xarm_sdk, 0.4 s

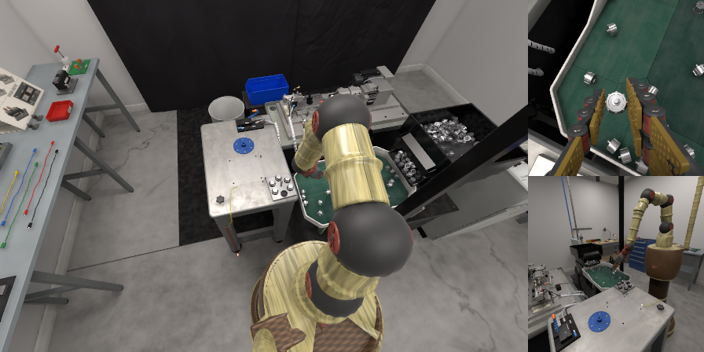R 513 -283 125, 21 -55 -81, -94 -35 -1, 26. Base. Camera 43 167 1039, 50 -17 -85, -32 -95 0
arm.set_servo_cartesian([513.3, -283.5, 124.9, -179.6, -36.0, -69.7])
arm.set_gripper_position(169)
base.move(0.0, 0.0, 0.0)

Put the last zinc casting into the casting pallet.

arm.set_servo_cartesian([505.3, -173.3, 129.7, -179.8, -35.7, -64.2])
arm.set_gripper_position(2)
base.move(0.2, -0.1, 0.0)
